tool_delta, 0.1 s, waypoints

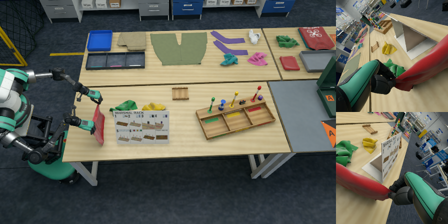R -546 1492 795, 1 100 0, 100 -1 5, 0, tips 14 45 123, 21 52 126, 3 46 125, -12 47 122, -28 49 110. L -557 1537 1059, 0 100 0, -100 0 -5, 0, tips 14 -44 122, 19 -56 126, 3 -52 124, -12 -49 122, -28 -50 109. Base. Camera 1725, 0 84 53, 100 0 0

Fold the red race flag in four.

R501464522500503500500t506532481i497476488m502491494r500500500l500500500 L499537523500500500500t506470483i500522490m501507496r500500500l500500500 B500500500
